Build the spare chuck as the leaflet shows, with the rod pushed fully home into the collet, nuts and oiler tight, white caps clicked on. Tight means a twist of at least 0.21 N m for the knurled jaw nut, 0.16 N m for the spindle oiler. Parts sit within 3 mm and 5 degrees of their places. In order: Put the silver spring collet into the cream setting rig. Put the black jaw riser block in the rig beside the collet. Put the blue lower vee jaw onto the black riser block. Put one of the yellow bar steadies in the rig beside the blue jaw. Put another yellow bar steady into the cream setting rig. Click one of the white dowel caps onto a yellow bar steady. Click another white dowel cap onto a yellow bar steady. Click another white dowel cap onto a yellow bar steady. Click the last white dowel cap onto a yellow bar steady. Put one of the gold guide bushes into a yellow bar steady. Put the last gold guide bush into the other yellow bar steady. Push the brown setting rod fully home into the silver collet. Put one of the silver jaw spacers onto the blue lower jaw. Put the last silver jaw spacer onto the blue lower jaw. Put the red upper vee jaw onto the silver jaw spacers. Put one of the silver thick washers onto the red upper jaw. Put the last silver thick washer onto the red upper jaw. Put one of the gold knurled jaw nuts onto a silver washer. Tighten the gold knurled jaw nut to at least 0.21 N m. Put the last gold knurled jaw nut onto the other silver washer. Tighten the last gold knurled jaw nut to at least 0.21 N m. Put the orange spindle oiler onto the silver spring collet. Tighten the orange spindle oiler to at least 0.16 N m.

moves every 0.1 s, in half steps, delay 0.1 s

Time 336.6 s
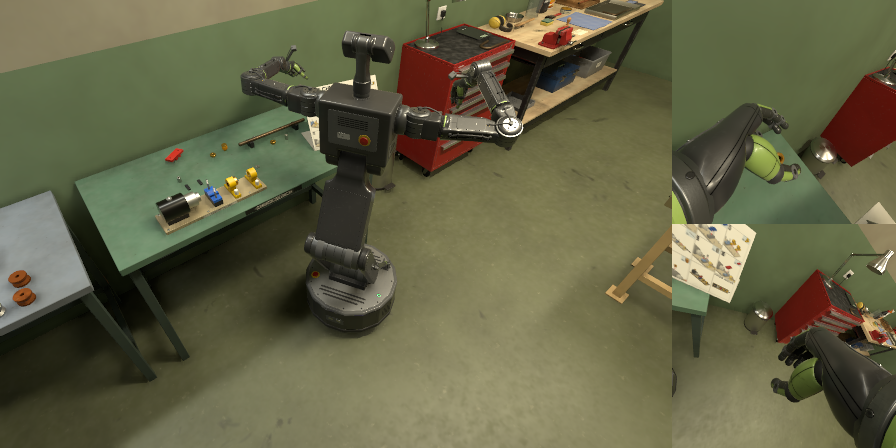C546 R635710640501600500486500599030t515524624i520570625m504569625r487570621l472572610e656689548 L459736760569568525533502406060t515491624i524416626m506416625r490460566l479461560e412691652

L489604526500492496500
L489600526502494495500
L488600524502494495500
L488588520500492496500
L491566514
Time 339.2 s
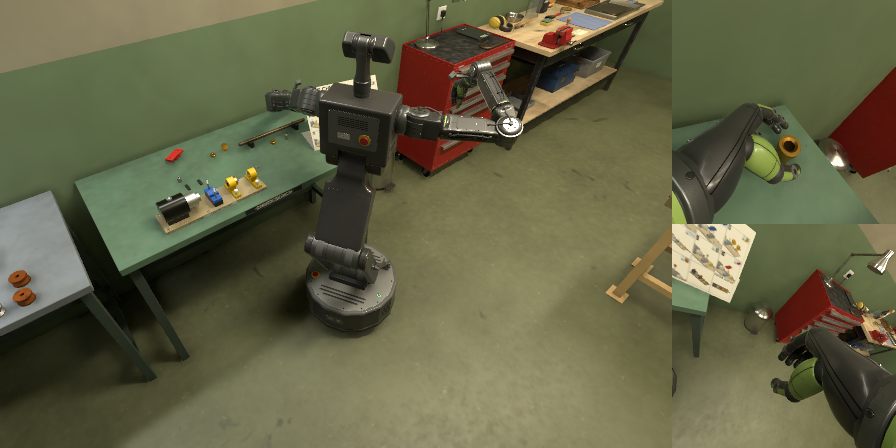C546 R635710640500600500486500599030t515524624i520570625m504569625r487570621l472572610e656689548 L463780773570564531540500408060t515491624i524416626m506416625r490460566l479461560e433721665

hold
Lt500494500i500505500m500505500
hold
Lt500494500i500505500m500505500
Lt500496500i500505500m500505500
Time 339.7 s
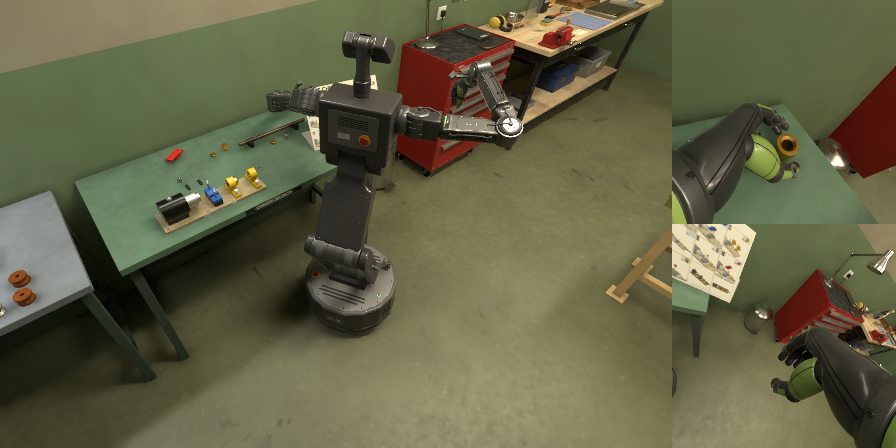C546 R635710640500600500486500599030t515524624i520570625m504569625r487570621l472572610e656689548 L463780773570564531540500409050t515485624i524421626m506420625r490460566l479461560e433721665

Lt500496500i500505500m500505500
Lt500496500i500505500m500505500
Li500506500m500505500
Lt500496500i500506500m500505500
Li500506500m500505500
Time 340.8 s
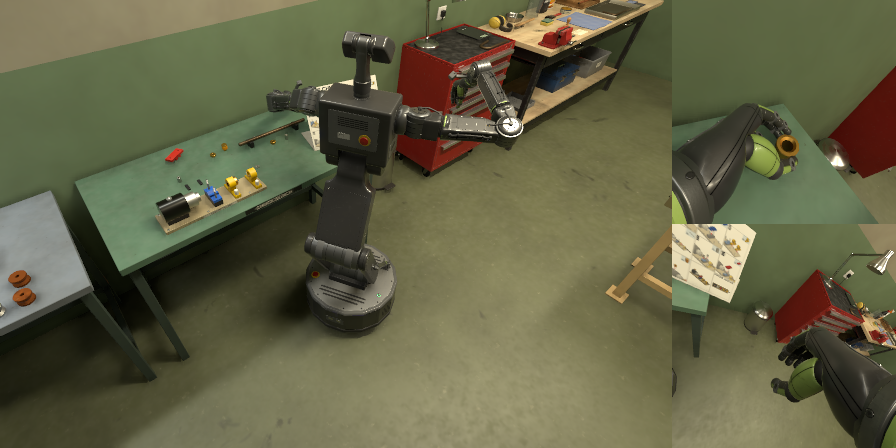C546 R635710640500600500486500599030t515524624i520570625m504569625r487570621l472572610e656689548 L463780773570564531540500409034t515478624i524430626m506429625r490460563l479460557e433721665

Lr500500497l500500498
Li498513497r500500497l500500498
L500490500
L500462500r500499497l500499498
L501428497
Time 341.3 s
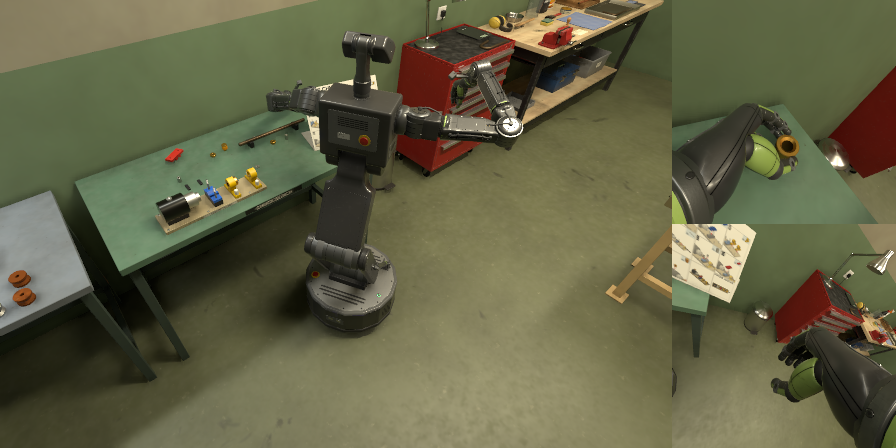C546 R635710640500600500486500599030t515524624i520570625m504569625r487570621l472572610e656689548 L463777773570564531540500409033t515479624i524431626m506430625r490460559l479460553e431718665

L500402496
L500396494r500499499l500499498
L498406494
L499428496
L501460497r499499499
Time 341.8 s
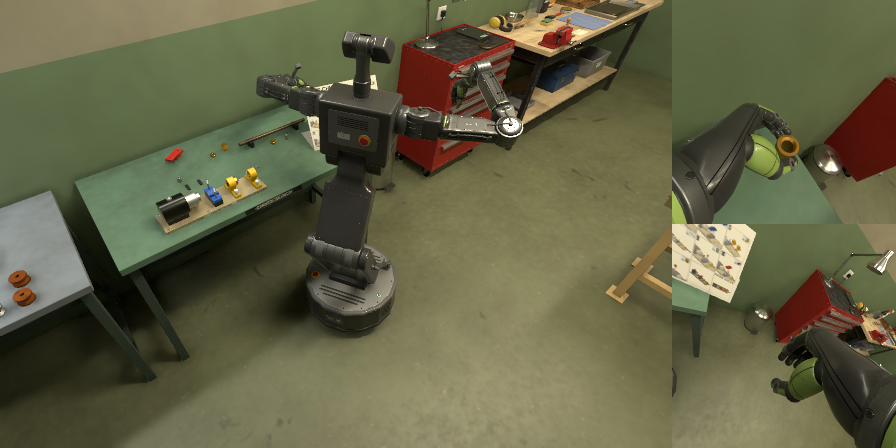C546 R635710640500600500486500599030t515524624i520570625m504569625r487570621l472572610e656689548 L463753773570564532541501409033t515479624i524431626m506430625r490459557l478458551e423699664

L501486497
hold
L499494498500500500500
hold
hold
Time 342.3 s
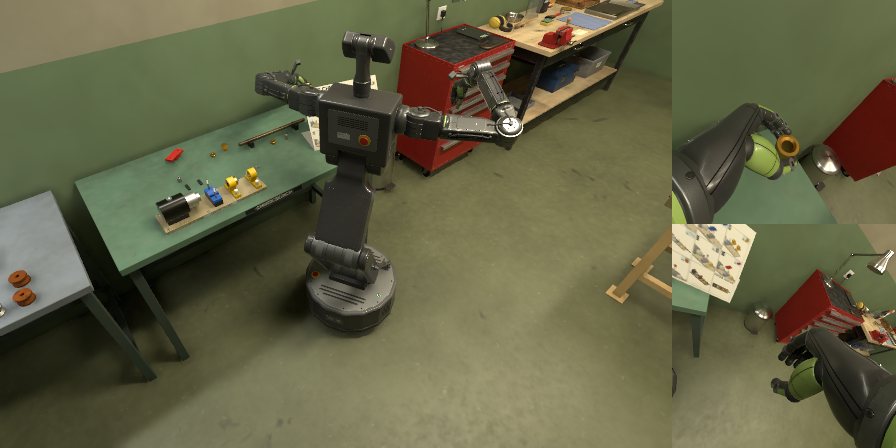C546 R635710640500600500486500599030t515524624i520570625m504569625r487570621l472572610e656689548 L463752773570564531540500409033t515479624i524431626m506430625r490458556l478458551e423698664

hold
B496503506
B490507517
B482512530
B475517541
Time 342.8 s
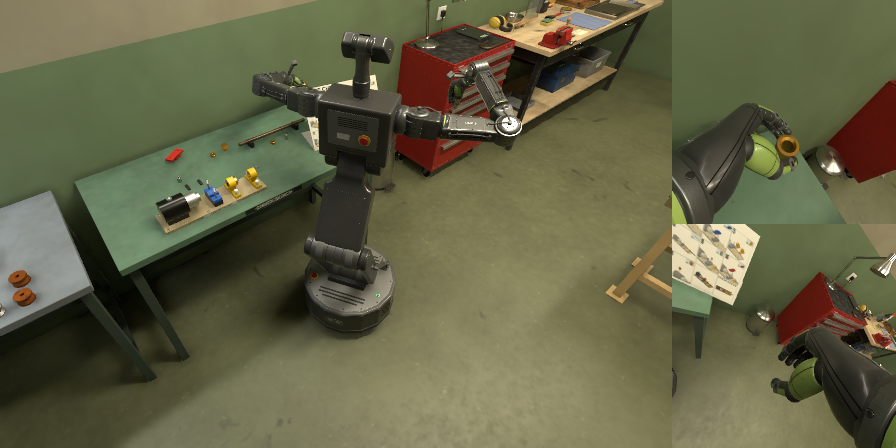C546 R629711643500600500481500598030t515524624i520570625m504569625r487570621l472572610e653689551 L450752767568564535545501411033t515479624i524431626m506430625r490458556l478458551e414698656

B469521551
B464524559
B459526566
B456527572
B454528575
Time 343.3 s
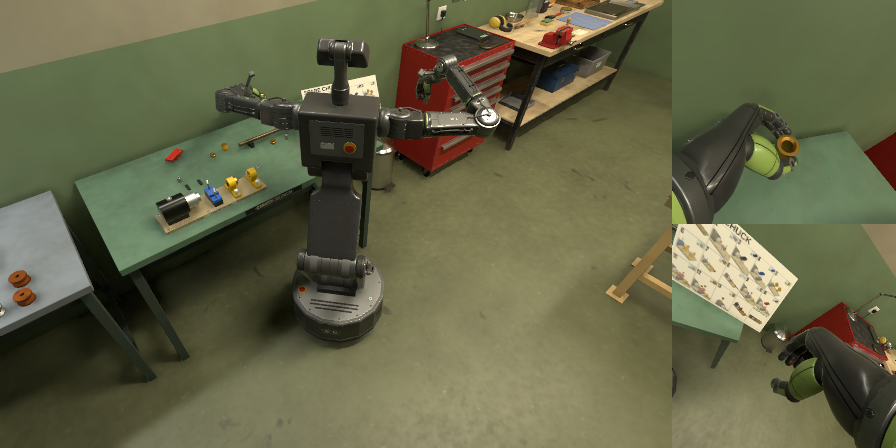C546 R591710650501600500459500591030t515524624i520570625m504569625r487570621l472572610e637689567 L388752729559564550564500423033t515479624i524431626m506430625r490458556l478458551e380698613

B453529576
B453529575
B455528572
Lt504476494m500510497r500499500 B459526567
B463524560
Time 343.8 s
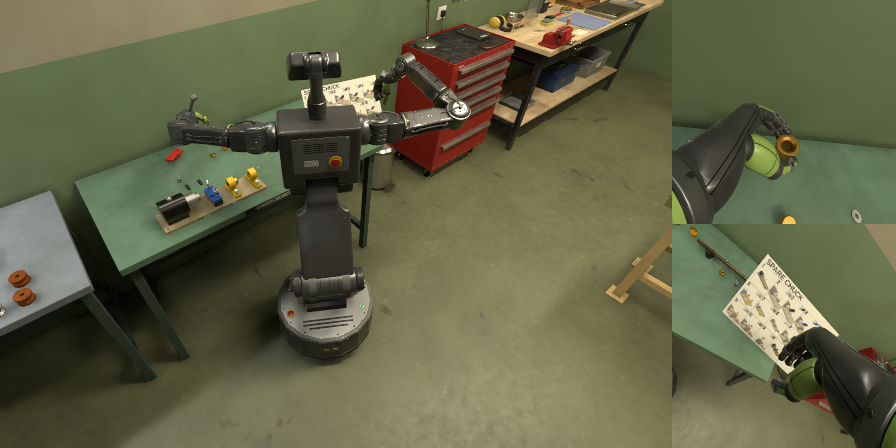C546 R542710645501600500434500575030t515524624i520570625m504569625r487570621l472572610e613689580 L325752660541564565584500446033t515479624i524431626m506430625r490458556l478458551e353698553

B469520552
B475516542
B482512530
L506496502 B489508518
hold
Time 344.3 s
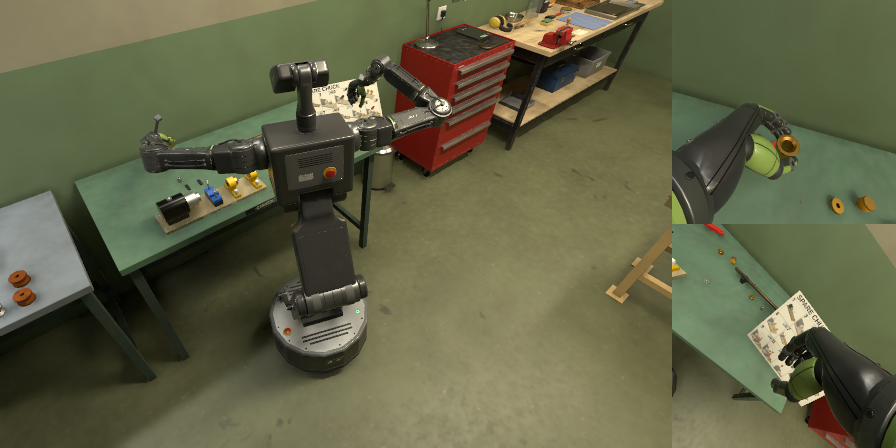C546 R524710639501600500425500566030t515524624i520570625m504569625r487570621l472572610e599689583 L306752628533564570590501456033t515478624i524430626m506430625r490457556l478458551e347698520

hold
hold
hold
hold
hold
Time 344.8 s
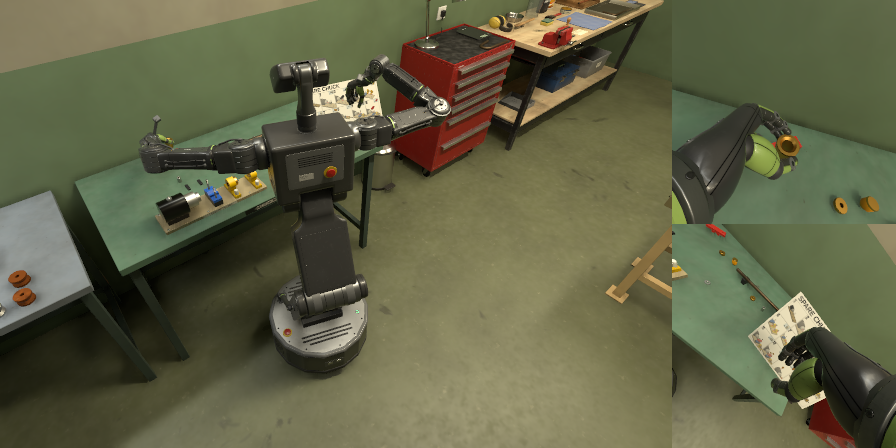C546 R524710641501600500425500566030t515524624i520570625m504569625r487570621l472572610e599689584 L307752629533564569590500457033t515478624i524430626m506430625r490457556l478458551e347698520

hold
hold
hold
L523470499492502504500
L543442498487506508500e495444484
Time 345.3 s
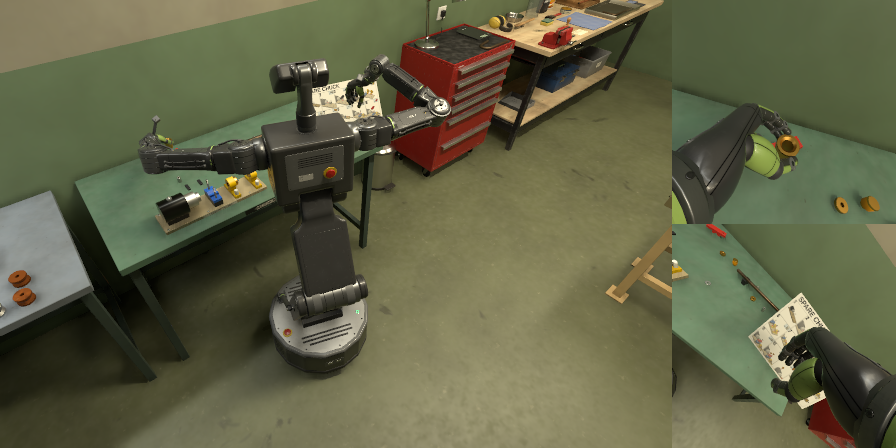C546 R523710640501600500425500566030t515524624i520570625m504569625r487570621l472572610e599689584 L308750629533566567590500456033t515478624i524430626m506430625r490457556l478458551e346695520

Re500500500 L559426495483506511500e498448476
L569430490478508514500
L578442488475508517500
L587464487471510518500
L590480484470510519500
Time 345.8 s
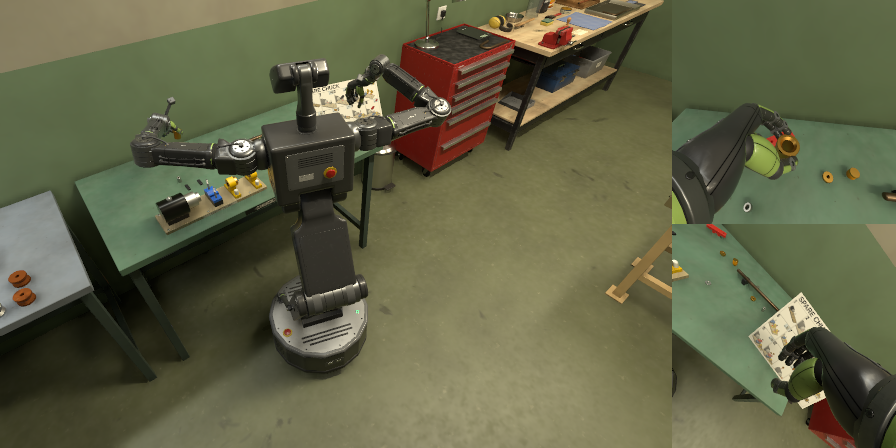C546 R524710640501600500425500566030t515524624i520570625m504569625r487570621l472572610e599689583 L327735626527582550586502449033t516478624i524430626m506430625r490457556l478458551e346685514

L591490482470510519500
L591494480468510519500e503478522
L591496480468510519500e504474531
L591496480468512519500e506472538
L591498480468512519500
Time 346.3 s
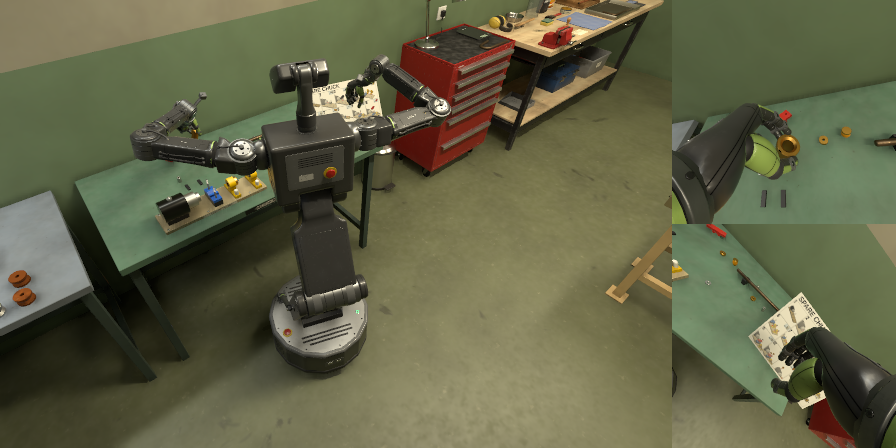C546 R524710640501600500425500566030t515524624i520570625m504569625r487570621l472572610e599689584 L350734620514596523581503441033t516479624i524430626m506430625r490457556l478458551e347680519

L591498482470510519500
L591498482470510521500
L589500481471510522500
L587500481471510524500e531462578
L582498481473510525500e539460583
